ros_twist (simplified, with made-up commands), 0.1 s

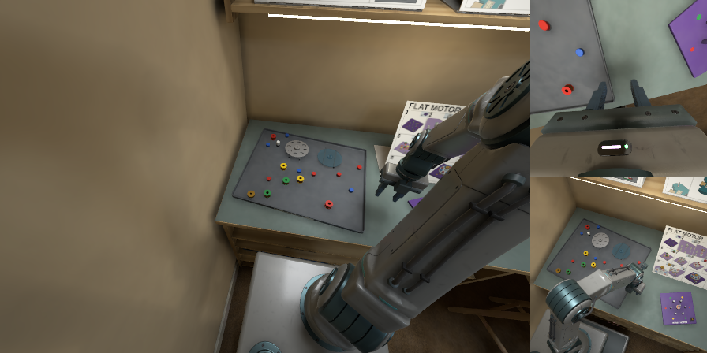R 410 -173 115, 0 -1 -100, -22 -98 1, 44. Base. Camera -4 163 683, 59 11 -80, 18 -98 0

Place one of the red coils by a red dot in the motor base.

twist: {linear: {x: -0.021, y: 0.262, z: -0.011}, angular: {x: 0.02, y: 0.01, z: 0.44}}
gripper: {position: 0.044}
cmd_vel: {linear: {x: 0.000, y: 0.000}, angular: {z: 0.00}}
